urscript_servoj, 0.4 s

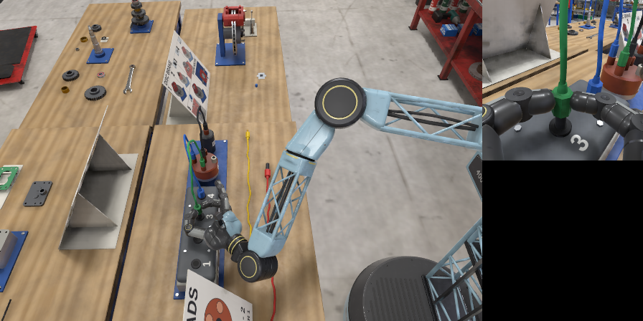R joints 21 86 46 88 26 -97 46, 921 -68 994, 70 -70 -14, -71 -70 1, 14, tips 0 -20 158, 30 95 177, 0 17 160, -30 95 176. Torso joints 708. Camera 721 516 1928, 6 -64 -77, -100 -6 -3
servoj([0.3666, 1.5052, 0.7943, 1.5398, 0.4474, -1.6942, 0.8086])
rq_move(232)
set_thumb([0.000, -0.020, 0.158])
set_index([0.030, 0.095, 0.177])
set_middle([0.000, 0.017, 0.160])
set_ring([-0.030, 0.095, 0.176])
set_torso([0.708])

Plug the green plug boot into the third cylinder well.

servoj([0.3666, 1.5247, 0.7947, 1.5224, 0.4535, -1.6704, 0.8106])
rq_move(255)
set_thumb([0.000, -0.003, 0.148])
set_middle([0.000, -0.010, 0.143])
